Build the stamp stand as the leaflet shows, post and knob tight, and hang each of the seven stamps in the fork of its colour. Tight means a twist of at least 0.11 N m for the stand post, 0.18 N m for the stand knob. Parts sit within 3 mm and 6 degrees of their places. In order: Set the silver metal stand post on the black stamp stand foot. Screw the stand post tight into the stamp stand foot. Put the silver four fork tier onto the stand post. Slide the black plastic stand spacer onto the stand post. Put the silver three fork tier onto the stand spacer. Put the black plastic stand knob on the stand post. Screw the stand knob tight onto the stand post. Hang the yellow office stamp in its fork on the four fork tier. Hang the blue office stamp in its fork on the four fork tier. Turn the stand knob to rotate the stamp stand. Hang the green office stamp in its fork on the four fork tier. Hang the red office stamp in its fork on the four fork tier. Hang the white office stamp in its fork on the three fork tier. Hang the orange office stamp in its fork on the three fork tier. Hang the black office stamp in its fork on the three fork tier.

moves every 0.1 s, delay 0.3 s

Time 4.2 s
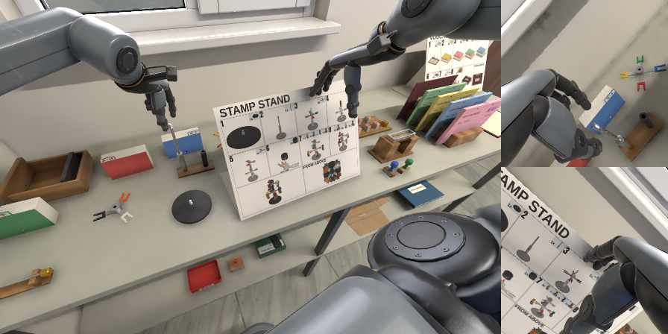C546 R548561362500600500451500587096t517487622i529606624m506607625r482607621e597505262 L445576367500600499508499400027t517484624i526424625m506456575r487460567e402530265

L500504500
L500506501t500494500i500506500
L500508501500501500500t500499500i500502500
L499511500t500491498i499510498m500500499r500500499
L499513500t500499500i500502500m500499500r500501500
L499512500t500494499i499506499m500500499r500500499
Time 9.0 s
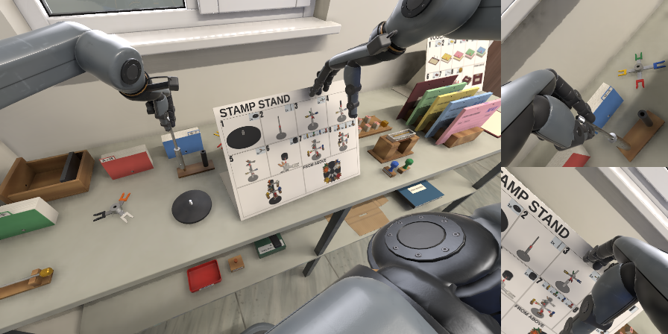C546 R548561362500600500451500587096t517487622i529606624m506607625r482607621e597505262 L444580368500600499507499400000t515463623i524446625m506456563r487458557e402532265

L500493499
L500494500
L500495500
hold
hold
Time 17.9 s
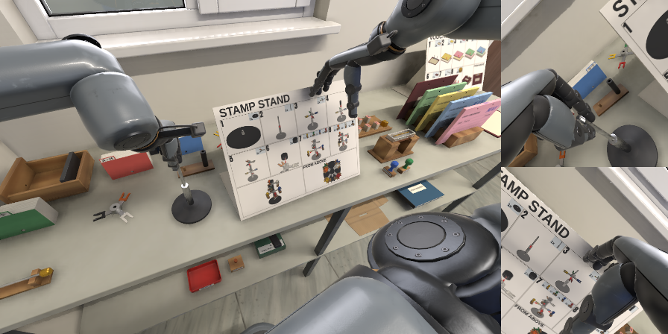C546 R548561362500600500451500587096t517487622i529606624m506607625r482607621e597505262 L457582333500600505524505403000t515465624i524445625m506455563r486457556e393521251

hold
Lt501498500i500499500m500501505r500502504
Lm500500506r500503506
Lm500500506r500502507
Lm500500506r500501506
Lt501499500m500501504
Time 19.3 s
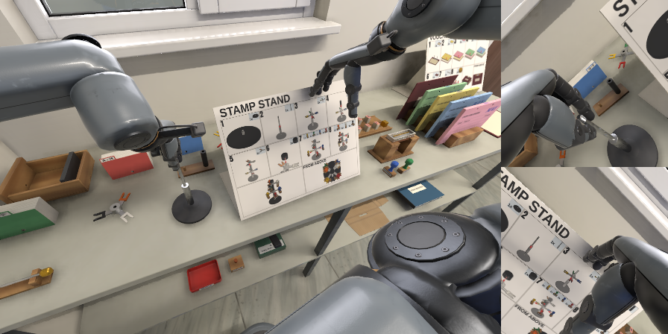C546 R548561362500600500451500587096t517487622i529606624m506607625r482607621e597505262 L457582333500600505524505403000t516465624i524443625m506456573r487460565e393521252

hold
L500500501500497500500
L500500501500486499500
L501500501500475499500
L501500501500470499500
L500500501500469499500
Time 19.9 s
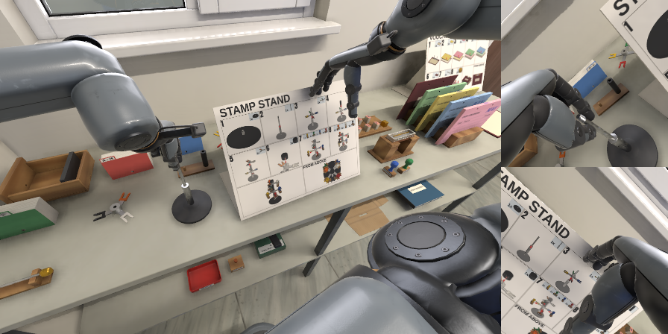C546 R548561362500600500451500587096t517487622i529606624m506607625r482607621e597505262 L457582333500600505526505403000t517465623i524443625m506456573r487460565e393521252

L500500501501469499500
L500500500501469498500
L500500500500469498500t501497500
L499500501500469499500
L499500501500470499500
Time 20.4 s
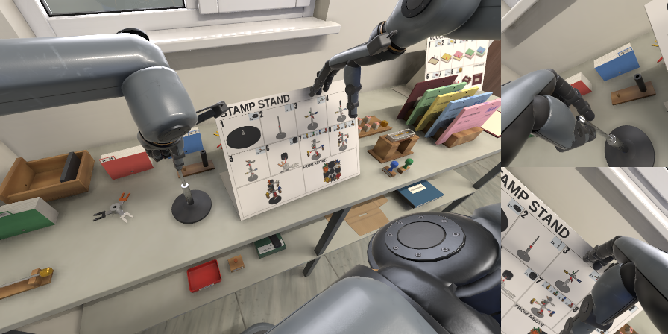C546 R548561362500600500451500587096t517487622i529606624m506607625r482607621e597505262 L456582334501600506571503430000t516465624i524443625m506456573r487460565e403518261

L499500500500470499500t501496499
L499500500500469499500
L499500500500469499500t501496499
L498500500500469498500
L498500500500469498500t501496499
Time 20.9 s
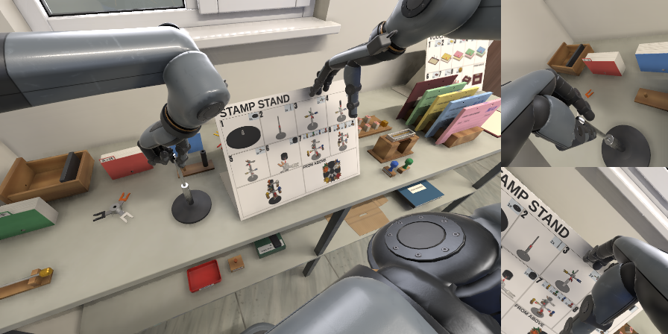C546 R548561362500600500451500587096t517487622i529606624m506607625r482607621e597505262 L456582334501600506598500480000t516465624i524443625m506456573r487460565e414520269

L499501499500469498500
L499501499500469499500
L498500500500469499500
L498500500500469498500
L499500499500470498500t501496498
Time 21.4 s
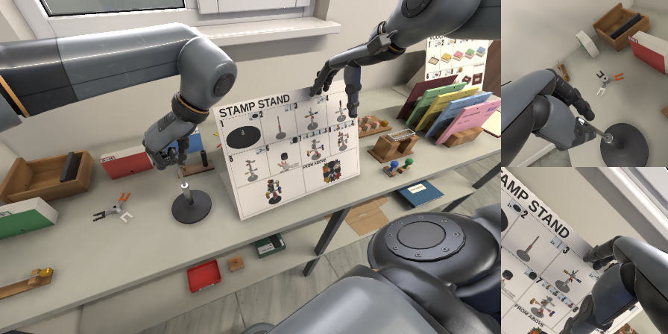C546 R548561362500600500451500587096t517487622i529606624m506607625r482607621e597505262 L456582333501600507593497538000t516465624i524443625m506456573r487460565e422525275

L498500500500469498500
L498499500500469498500
L499499499500470498500
L499500499500470498500
L499500499500469498500t501497500
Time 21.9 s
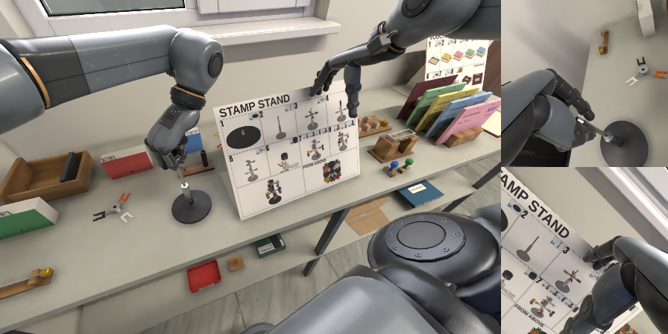C546 R548561362500600500451500587096t517487622i529606624m506607625r482607621e597505262 L456582333499600507557495582000t516464623i524443625m506456573r487460565e429525277

L499500499500469498500
L499500499500469498500
L499500499500472498500
L500500499500484498500t500498500
L500500499500495499500t500499500
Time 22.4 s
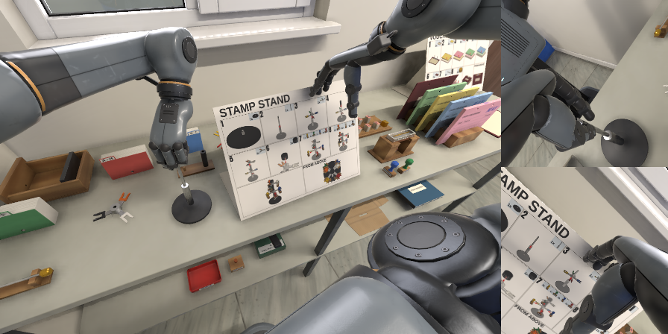C546 R548561362500600500451500587096t517487622i529606624m506607625r482607621e597505262 L456582333498600507502493600000t517463623i524443625m506456573r487460565e426529278

hold
Lt499500500
L500500500
hold
L501500500t499500500
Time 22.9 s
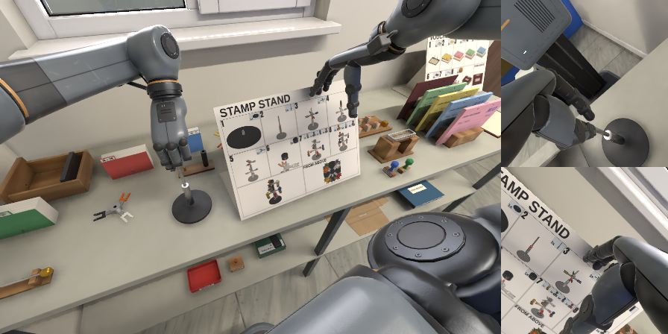C546 R548561362500600500451500587096t517487622i529606624m506607625r482607621e597505262 L456582332498600506476493597000t517463624i524443625m506456573r487460565e422531277

hold
Lt500501500
hold
Lt500499500i499505500m500500502r500500502
Lt500499500i499507500
Li499505499r500500501
Lt501494498i500505497m500499500r500500499
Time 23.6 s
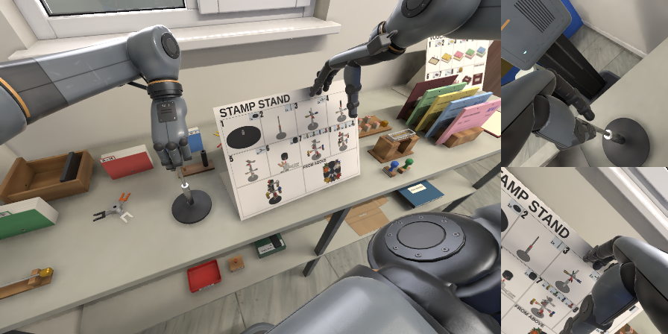C546 R548561362500600500451500587096t517487622i529606624m506607625r482607621e597505262 L456582333498600506476494597000t517464624i524443625m506456573r487460565e422531277

Lt501491497i500506496m500500497r500500497
Lt501493498i500503497
Li500502499m500500497r500500497
Lt501494499i500502500m500500497r500500497
Lt501493499i500503500m500500497r500500497
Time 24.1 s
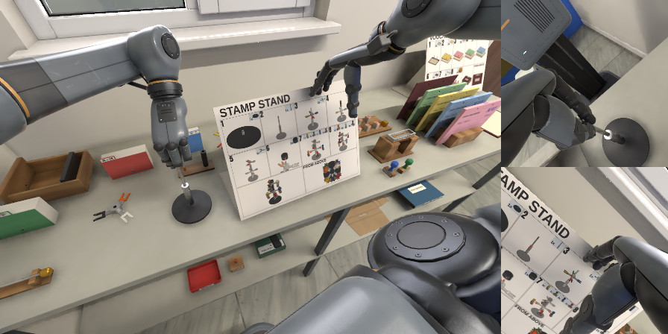C546 R548561362500600500451500587096t517487622i529606624m506607625r482607621e597505262 L456582333498600506476494597000t517462623i524450624m506456574r487460566e422531277

L500499499t501492498i500504499m500500497r500500497
Lt501491497i500505498m500500497r500500497
Lt501491497i500505498m500500497
Lm500500497r500499498
Lt502491497i500506498m500500497r500499498
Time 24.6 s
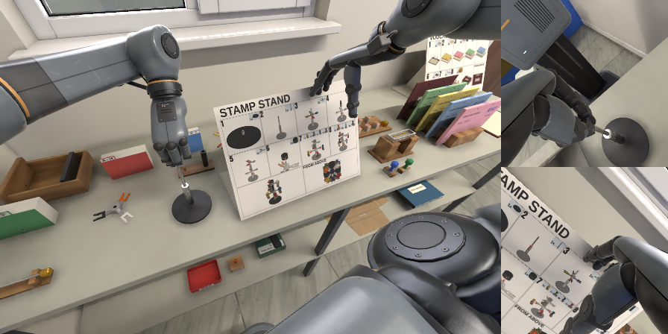C546 R548561362500600500451500587096t517487622i529606624m506607625r482607621e597505262 L456582333498600506476494597000t517460623i524452623m506456569r487460561e422531277

L501500500m500499498
Lm500499498r500499499
Lt502490497
L500499499r500499499
Lr500499499
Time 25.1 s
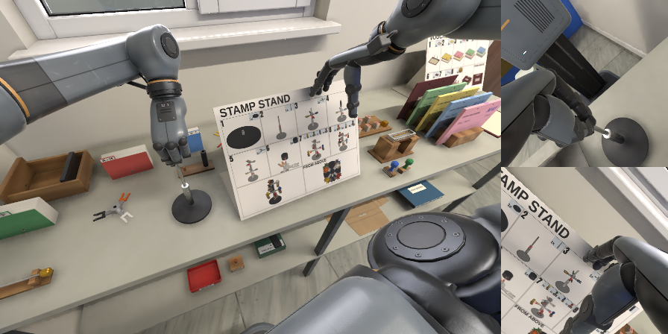C546 R548561362500600500451500587096t517487622i529606624m506607625r482607621e597505262 L456582333498600506476493597000t516459623i523453623m506456564r487459557e423531277

Li500506497
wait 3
Lt501497498i500499500m500501503r500501503
Lt501507500i501488502m500500506r500503506
Lt501514500i502482502m500502509r500501506
Lt501514501i502482502m500501508r500501506
Lm500500506r500500506
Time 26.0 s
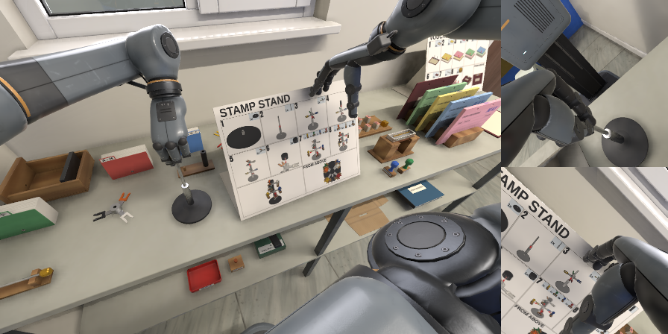C546 R548561362500600500451500587096t517487622i529606624m506607625r482607621e597505262 L456582333498600506476494597000t516460623i524452623m506456565r487458558e423531277

Lt500504500i501496500
Lr500500502
Lt500499500
hold
hold
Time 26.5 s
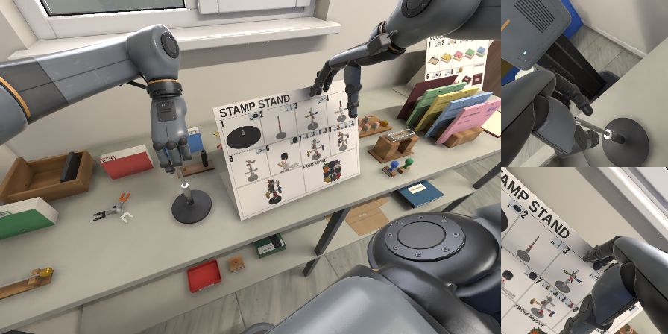C546 R548561362500600500451500587096t517487622i529606624m506607625r482607621e597505262 L456582333498600506476494597012t517474624i525434625m506456575r487460567e423531277

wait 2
L501500500
L502500499499500500500
L502500499
L502501500498500499500
L502500500
L501500499499500500500
L502500499499500500500
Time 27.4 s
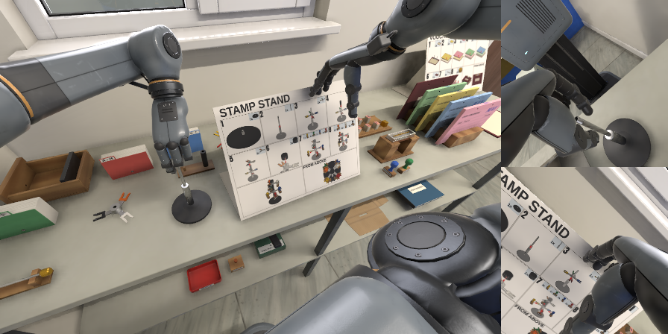C546 R548561362500600500451500587096t517487622i529606624m506607625r482607621e597505262 L456582333499600505476495597012t517473624i525434625m506456575r487460567e423531277

L502500500498500500500
L502500500
L502500500499499500500
hold
hold
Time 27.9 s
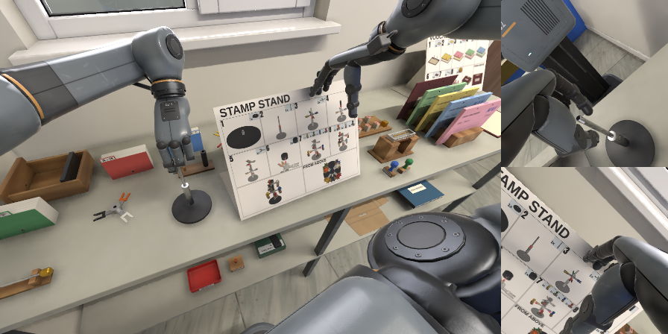C546 R548561362500600500451500587096t517487622i529606624m506607625r482607621e597505262 L458582333499600502476498597012t517473624i525434625m506456575r487460567e425533278

Lt500499500i500501500
Lt500495500i500505500
hold
Lt499495500i499505500
Lt499495500i499505500
Lt500495500i500505500
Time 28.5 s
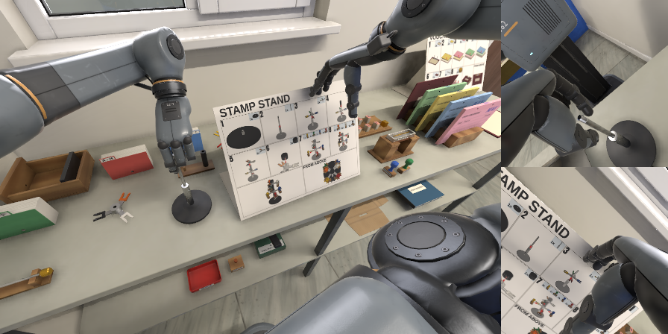C546 R548561362500600500451500587096t517487622i529606624m506607625r482607621e597505262 L458582332499600501475499597008t517470624i525436625m506456575r487460567e425533278

Lt500495500i499506500
Li499506500
Lt500500499i499506500
Lt501495498i500505498
Lt501488496i499510495m500500498r500500498
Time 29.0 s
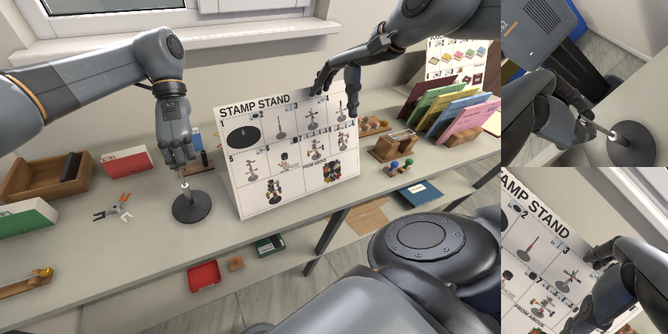C546 R548561362500600500451500587096t517487622i529606624m506607625r482607621e597505262 L458582332499600501475499597000t517465624i524444625m506456575r487460567e425533278

Lt502486496i499510495m500500497r500500497
L500500500t502491498i500506497
Lm500500497r500500497
L500499499500504500500t502493498i499507497m500500497r500500497
L500499499500509500500m500500497e508491500
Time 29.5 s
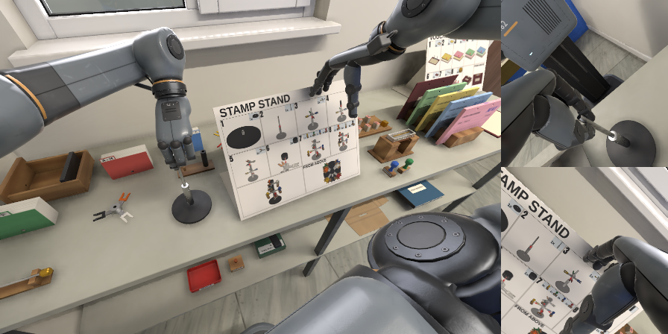C546 R548561362500600500451500587096t517487622i529606624m506607625r482607621e597505262 L458583332499600501475499597000t516463623i524445625m506456573r487459565e425533278

L500500499500514500500t502492498i499508497m500500497r500500497e514484500
L500500498500520500500m500500497e517482500
L500499498500523500500i499509497m500500497r500500497e517483499
L500500498500524500500t502491497m500500497r500499497
L499500499500524500500t502490497m500500497
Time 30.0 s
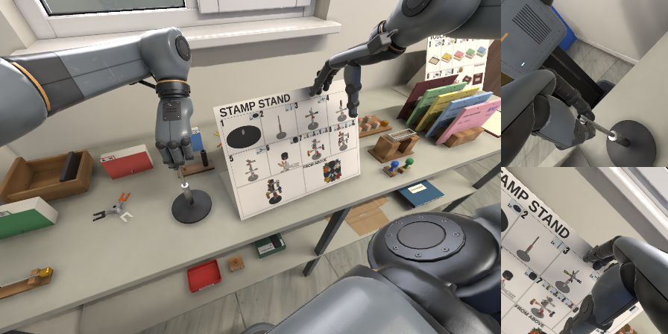C546 R548561362500600500451500587096t517487622i529606624m506607625r482607621e597505262 L458582332500600501492499600000t516463624i524445625m506456568r487459560e429529278

L499500499500523500500i499509496m500499498e509488498
L499500499500524501500t502490497i499510496r500499499
L499500499500524501500
L499499499500524500500
L499499499500524500500t502489497i499510496r500499500
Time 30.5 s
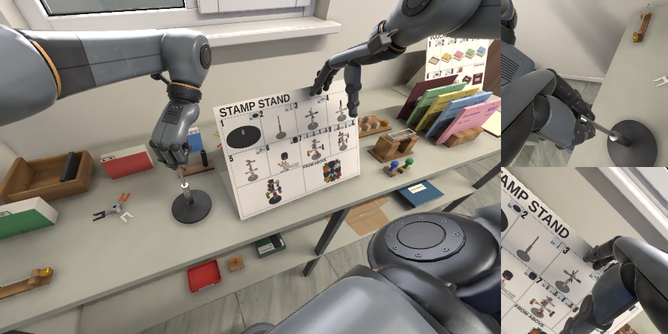C546 R548561362500600500451500587096t517487622i529606624m506607625r482607621e597506262 L458583332501600501536499593000t516463624i524446625m506455564r487458557e435522277

L499499500500523500500i499511496
L499499500501523500500t503488496i499511495
L499499500501524500500t503492497i499510496m500500499
L499499500500524500500t503494498i499508497
L499499500500523500500t503493498i499509497
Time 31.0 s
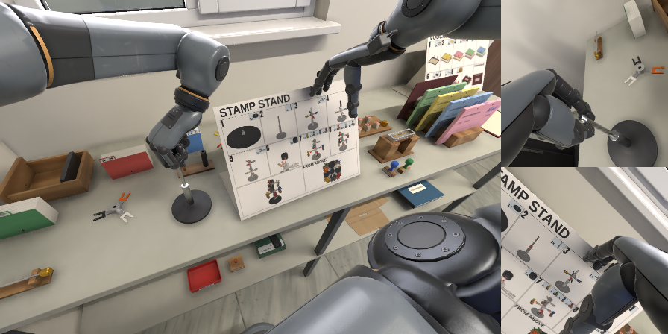C546 R548561362500600500451500587096t517487622i529606624m506607625r482607621e597505262 L457582332501600500571499570000t515462623i524446625m506455564r486457557e437515275

L499499501500523500500t503492497i499510496
L499500501500524500500t503491497
L500499501501524500500t503490497i499512495e494486489
L500499500501524500500t502489496i499512495
L499500500500523500500t502489496i499512495
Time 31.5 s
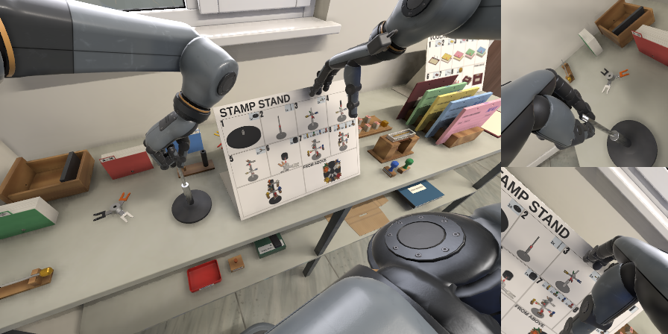C546 R548561362500600500451500587096t517487622i529606624m506607625r482607621e597505262 L457582332501600500596499528000t516461623i524446625m506455563r486457557e434508271

L499500501500523500500t502490496i499510495
L499500501500524500500
L500500501500524500500
L500500500500523500500
L500499500500523500500e486493488
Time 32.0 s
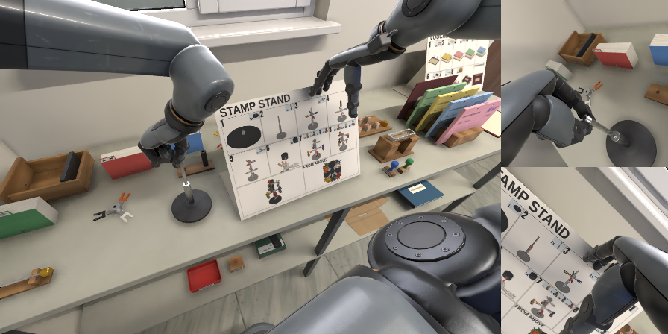C546 R548561362500600500451500587096t517487622i529606624m506607625r482607621e597505262 L456582332501600500598499482000t516455621i524451623m506455563r486457557e429502265

L500500501500524500500
L500500500500498500500t501505503i501494502m500501512r500503510
Lt501503503
Lt501504502i500496501
Lt502498499i500506498m500500502r500500502
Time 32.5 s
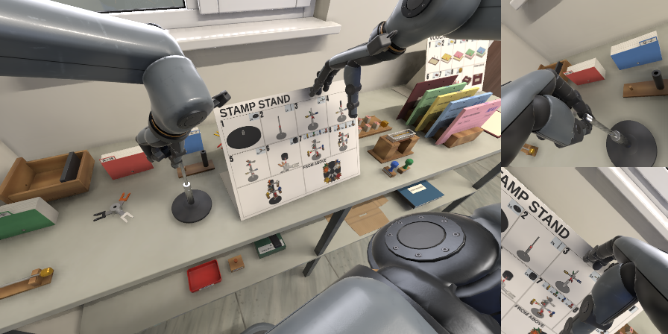C546 R548561362500600500451500587096t517487622i529606624m506607625r482607621e597505262 L456583333501600500583499445000t516455621i524451623m506455563r486457557e421499259

Lt502491496i499514495m500500497r500500497
Lt503488495i499513495r500500497
Lt502493497i499507497m500501500
Lt501512503i501489503m500499517
Lt499530506i503469505m500481541r500500501
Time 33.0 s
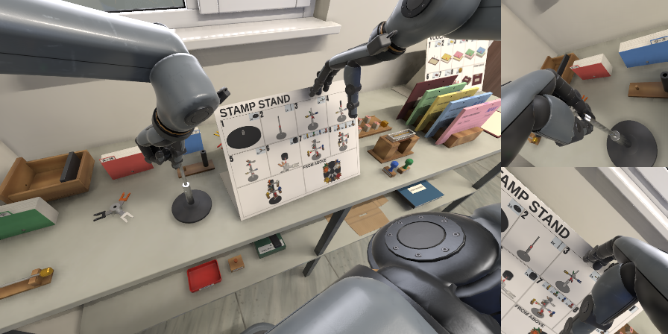C546 R548561362500600500451500587096t517487622i529606624m506607625r482607621e597505262 L456583333501600500588499453000t516455622i524449624m506456573r487460565e423500260

Lt499546503i505452501m500449549r500500503
Lt500540500i504460498m500438534
L500500500t502529496i502475495
Lt502519496i501487496
Lm500494499
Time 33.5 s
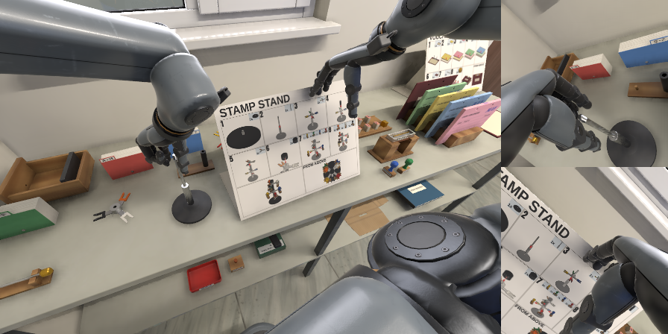C546 R548561362500600500451500587096t517487622i529606624m506607625r482607621e597505262 L456582333501600500589499453033t515480627i526420629m506440612r487460564e423500260

hold
Lt500497501i500499500m500502500
Lt500490501i499505500m500508500
L501500501t500489501i499510500m500512500
Lt500488500i499511500m500512500
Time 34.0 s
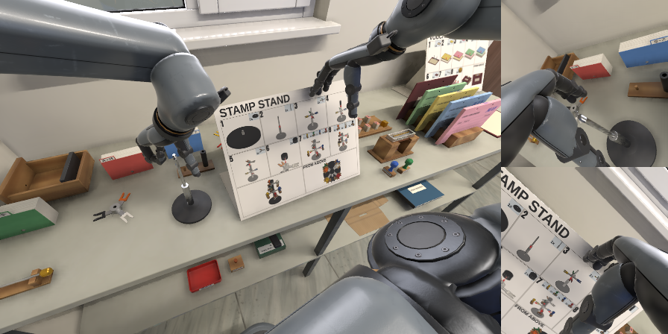C546 R548561362500600500451500587096t517487622i529606624m506607625r482607621e597505262 L456582333501600500589499454096t517512622i529398625m506393624r487460566e423500260

L501500501t500489500i499510500m500512500
L501500501t500487500i499511500m500512500
L502500501t500485500i499511500m500512500
L502500501t500487500i499510500m500512500
L501500501t500489500i499511500m500512500
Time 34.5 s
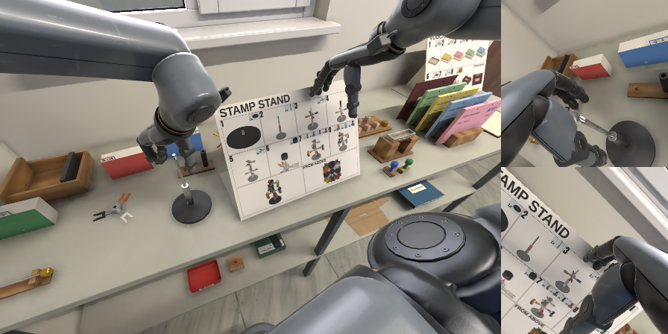C546 R548561362500600500451500587096t517487622i529606624m506607625r482607621e597505262 L456583333501600500589499454072t517497624i528410625m506408624r487460566e423500260

Lt500491500i499512500m500512500
Lt500492500i499506500m500510500
L500500500t500498500i499506500m500505500
Lt500497500m500503500
Lt500499499i500504499
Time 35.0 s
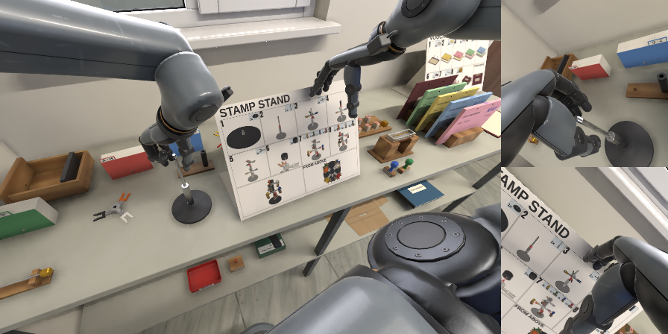C546 R548561362500600500451500587096t517487622i529606624m506607625r482607621e597505262 L457583334501600500589499454033t517478624i526429625m506429625r487460566e424500261

Lt500497500i500505499m500504500
Lt500496500i499506500m500505500
Li500504500m500505500
Lt500496500i500504500m500505500
Lt500496500i499505500m500505500
